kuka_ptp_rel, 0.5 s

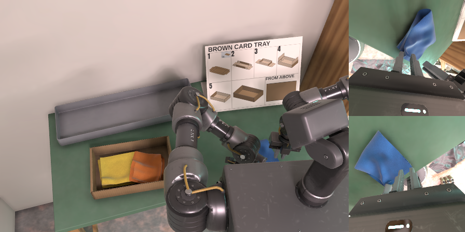R joints 92 16 -117 116 -65 -9 20, 417 -129 58, 0 0 -100, -23 -97 0, 16. L joints 80 -1 -122 121 -51 -60 66, 382 -41 37, 45 -41 -79, 58 -54 61, 19. Torso joints 809. Base. Camera -242 295 1203, 61 -2 -79, -6 -100 -2

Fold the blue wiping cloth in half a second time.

L: PTP_REL {A1 0.09, A2 -0.30, A3 0.18, A4 0.12, A5 -0.77, A6 0.05, A7 0.87}
L: GRIP(8.6)
